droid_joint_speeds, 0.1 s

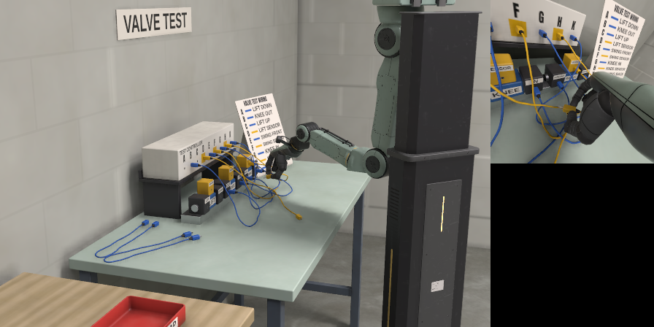R joints -18 0 105 -1 -61 30, 582 201 70, 8 32 -94, 99 -9 6, 1, tips 22 41 128, 26 69 131, 8 54 76, -14 52 67. Torso joints 733. Base. Camera -1644 1250 748, 89 -38 -24, -39 -92 -1

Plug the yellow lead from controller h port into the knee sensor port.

[-0.68, 0.13, 0.09, -1.02, -0.55, 1.46, 1.00, 0.000, 0.000, 0.000, 0.000, 0.000, 0.000, 0.000, 0.000, 0.000, 0.000, 0.000, 0.000, 0.000, 0.000, 0.000, 0.00]
